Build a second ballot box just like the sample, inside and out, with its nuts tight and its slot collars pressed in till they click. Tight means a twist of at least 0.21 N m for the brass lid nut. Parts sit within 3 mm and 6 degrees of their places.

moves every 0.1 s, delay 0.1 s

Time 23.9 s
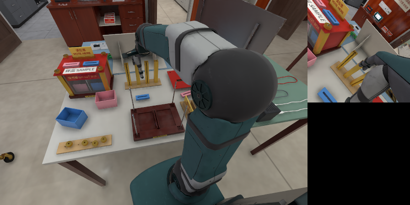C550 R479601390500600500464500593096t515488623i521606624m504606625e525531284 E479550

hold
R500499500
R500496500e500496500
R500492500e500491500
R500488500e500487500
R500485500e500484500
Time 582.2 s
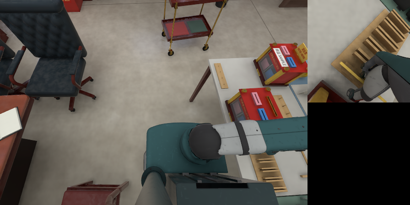C566 R670719280497580560505560420000t515531624i520539567m506540564e623583269 E500566

Rt503524493
Rt505522493
Rt504521492m499500501
Rt503521492m499499501
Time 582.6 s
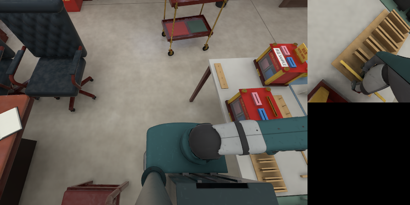C566 R670719280497580560505560420000t516542622i520540567m506541563e623583269 E500566

Rt503521492i501499500m498497501
Rt501521492i501498500m499496501
Rt500522491i501497500
hold
R501501499
R501495499i499501499
R500486499
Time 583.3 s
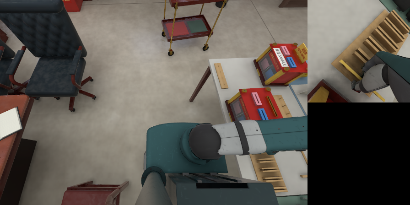C566 R670718280497580560505560420000t515542623i521538567m504540564e622582269 E500566

R500477499
R500469500t501519492m500498501
R500461501t500514495
R500456501i499499500
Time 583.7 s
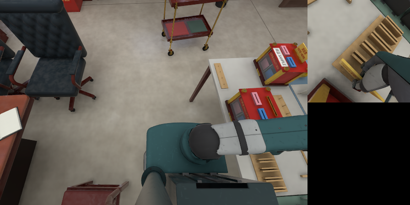C566 R670707279497580560505560420000t516545622i520541567m504540565e618572269 E500566

R500452500
R500450500
R500449501500499501500
R501449504500496500500
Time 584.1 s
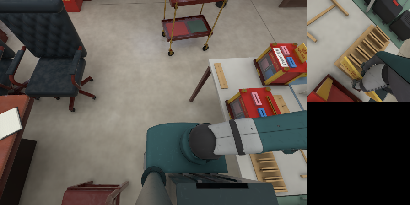C566 R670689279498580560505560420000t516545622i520541567m504540565e611561268 E500566

R503454512500488500500
R504460522500479500500
R505472529500472500500
R505483531500469500500
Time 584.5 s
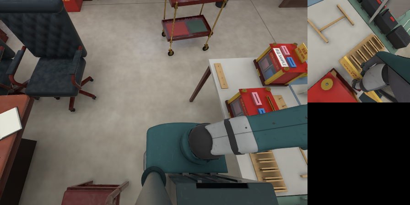C566 R671667286485580558523560423000t516545622i520541567m504540565e602550272 E500566

R505491532500469500500
R504496532500469499500
R502499532500468499500
R501500531500468499500
